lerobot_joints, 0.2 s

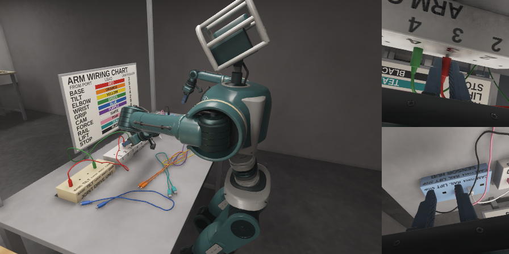R joints 63 88 -57 84 90 -76 -4, 445 -581 194, 35 0 -94, 0 100 0, 30. L joints 87 -7 -121 75 31 -69 113, 588 -77 74, 85 1 -53, -1 100 0, 13. Torso joints 405. Base. Camera -63 753 598, 30 -87 -39, -94 -33 3
{"right_j1.pos": 63.1, "right_j2.pos": 88.3, "right_j3.pos": -57.0, "right_j4.pos": 84.1, "right_j5.pos": 90.3, "right_j6.pos": -75.9, "right_j7.pos": -4.5, "right_grip.pos": 27, "left_j1.pos": 86.9, "left_j2.pos": -7.0, "left_j3.pos": -121.0, "left_j4.pos": 75.2, "left_j5.pos": 30.7, "left_j6.pos": -68.6, "left_j7.pos": 113.1, "left_grip.pos": 12, "t1.pos": 404.7, "forward.pos": 0.0, "left.pos": 0.0, "turn_left.pos": 0.0}

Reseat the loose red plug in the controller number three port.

{"right_j1.pos": 63.1, "right_j2.pos": 87.9, "right_j3.pos": -56.9, "right_j4.pos": 83.8, "right_j5.pos": 90.1, "right_j6.pos": -76.1, "right_j7.pos": -4.5, "right_grip.pos": 27, "left_j1.pos": 85.8, "left_j2.pos": -7.3, "left_j3.pos": -121.5, "left_j4.pos": 73.8, "left_j5.pos": 30.1, "left_j6.pos": -67.7, "left_j7.pos": 113.2, "left_grip.pos": 0, "t1.pos": 404.3, "forward.pos": 0.2, "left.pos": -0.1, "turn_left.pos": 0.0}
